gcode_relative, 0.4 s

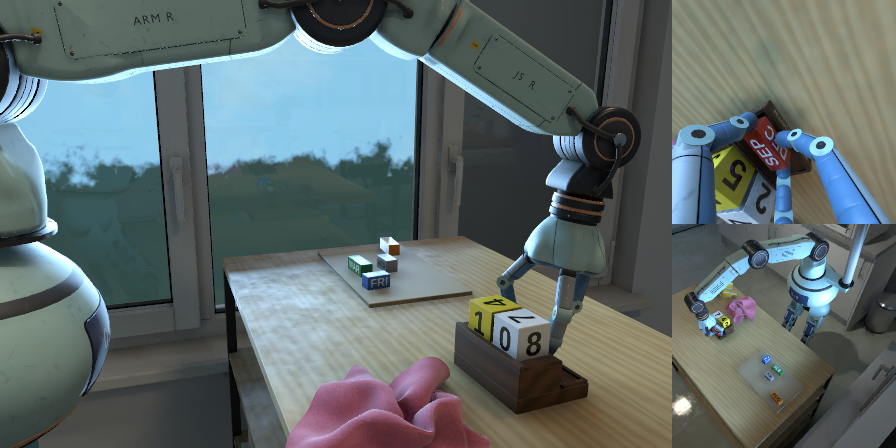R 594 -164 43, -18 3 -98, 44 -89 -11, 41, tips 0 -42 146, -2 -1 143, -36 20 147. Base. Camera 98 -677 352, 37 90 -24, 93 -38 0

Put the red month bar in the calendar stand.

G91 G1 X-3.6 Y0.4 Z-4.0 A-0.2 B-0.4 C0.5 S25.5
M100 (thumb) -1.0 0.1 0.7
M100 (index) 0.6 1.8 0.4
M100 (middle) 1.0 0.4 -0.7
